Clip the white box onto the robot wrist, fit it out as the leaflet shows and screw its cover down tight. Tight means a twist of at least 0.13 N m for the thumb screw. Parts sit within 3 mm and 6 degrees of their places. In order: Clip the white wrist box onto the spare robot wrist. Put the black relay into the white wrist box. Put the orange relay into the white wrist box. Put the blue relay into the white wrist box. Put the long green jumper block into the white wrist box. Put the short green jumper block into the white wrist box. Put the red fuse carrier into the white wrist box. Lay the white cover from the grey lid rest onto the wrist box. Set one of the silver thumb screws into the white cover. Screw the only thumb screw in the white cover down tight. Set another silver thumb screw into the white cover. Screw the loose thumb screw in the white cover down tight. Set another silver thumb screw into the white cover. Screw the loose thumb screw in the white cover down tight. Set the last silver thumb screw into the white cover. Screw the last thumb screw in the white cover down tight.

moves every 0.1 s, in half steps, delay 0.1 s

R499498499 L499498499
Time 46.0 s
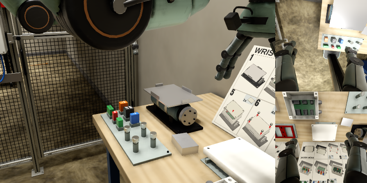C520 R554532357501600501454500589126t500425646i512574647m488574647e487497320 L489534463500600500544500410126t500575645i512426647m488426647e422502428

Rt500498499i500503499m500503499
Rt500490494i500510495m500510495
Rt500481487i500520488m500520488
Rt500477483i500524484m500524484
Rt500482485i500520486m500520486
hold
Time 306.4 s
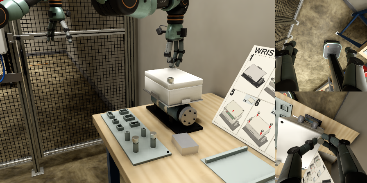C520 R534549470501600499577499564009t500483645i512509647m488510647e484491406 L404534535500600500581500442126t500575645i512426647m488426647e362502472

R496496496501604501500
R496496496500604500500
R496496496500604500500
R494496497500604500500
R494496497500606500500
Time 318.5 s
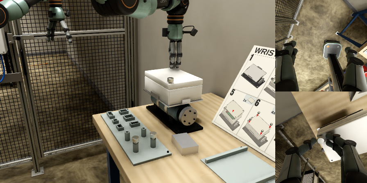C520 R533549469499600499524500403025t500479645i512520646m488520647e484491405 L404534535500600500581500442126t500575645i512426647m488426647e363502472

R499498496500396500500
R499498496499396499500
R497498497500398500500
R497496500500396500500
R499496499500396500500
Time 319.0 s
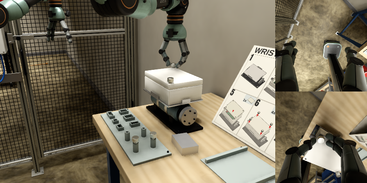C520 R533549469500600499594500467025t500479645i512520646m488520647e484491406 L404534535500600500581500442126t500575645i512426647m488426647e363502472

R497498497500396500500
R499498496500398500500
R500498497500398500500
R500498497501396499500
R499498499501394499500
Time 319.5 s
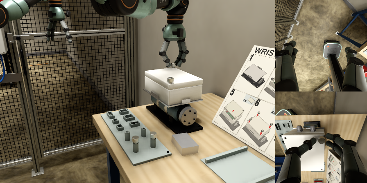C520 R533548470501600500580499560025t500479645i512520646m488520647e484491405 L404534535500600500581500442126t500575645i512426647m488426647e362502472

R497498497500396500500
R499496499500396500500
R500496497500394500500
R500498497499394499500
R499498496499396499500
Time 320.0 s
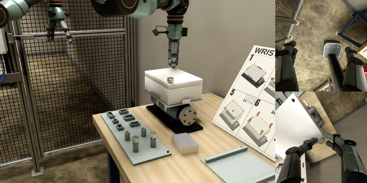C520 R533548470501600501502499600025t500479645i512520646m488520647e484491405 L404534535500600500581500442126t500575645i512426647m488426647e362502472

R497498497500394500500
R497498497500398500500
R499498499500396500500
R499498499500396500500
R499496499500394500500
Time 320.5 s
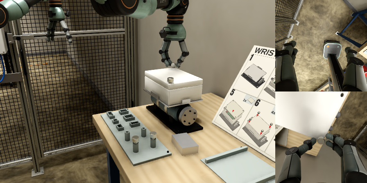C520 R533549469500600501412499548025t500479645i512520646m488520647e484491406 L404534535500600500581500442126t500575645i512426647m488426647e362502472

R497496497500396500500
R497496497501394499500
R497498497501402499500
R499498496500416500500
R499498496500440500500
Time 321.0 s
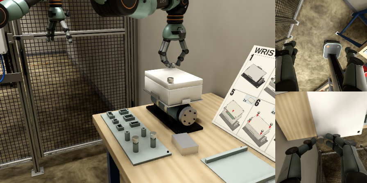C520 R533548469499600501410500457025t500479645i512520646m488520647e484492405 L404534535500600500581500442126t500575645i512426647m488426647e362502472

R499498499500472500500
R499498499
hold
hold
Rt500504500i500496500m500495500
hold
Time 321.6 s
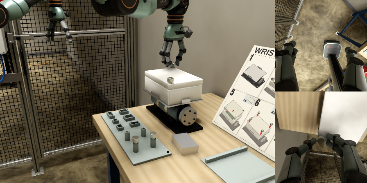C520 R533548469499600501420500440023t500479645i512519646m488520647e484491405 L404534535500600500581500442126t500575645i512426647m488426647e362502472

Rm500495500
Rt500499500i500496500m500495500
Ri500496500m500495500
Rm500495500
Ri500496500m500495500
